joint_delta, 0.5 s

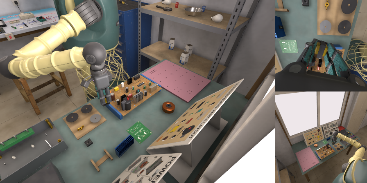R joints 121 116 73 120 82 106 -38, 366 -727 128, 0 -1 -100, -68 74 -1, 33. Torso joints 578. Base. Camera 644 -1177 629, -18 71 -68, 97 24 0

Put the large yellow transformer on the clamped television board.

R502464459577533473511490 B500500500
